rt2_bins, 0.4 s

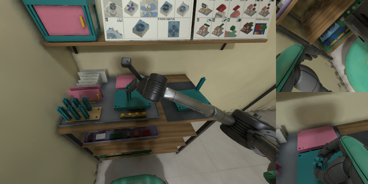R 491 -8 975, 31 56 -76, 87 -49 0, 15, tips 15 30 124, 23 59 125, 6 59 125, -10 43 56, -22 42 51. L 68 249 468, 4 6 -100, -99 10 -3, 96, tips 15 12 123, 21 -106 124, 4 -106 125, -13 -107 122, -28 -104 102. Base. Head -6 36. Camera 148 -9 1284, 71 -9 -70, -11 -99 2

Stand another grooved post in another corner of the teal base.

0 145 70 127 128 128 75 254 128 128 128 128 128 128 128 128 128 128 128 128 128 128 128 128 128 128 128 128 128 0 128 128 128 128 128 128 128 128 128 128 128 128 128 128 128 128 128 128 128 128
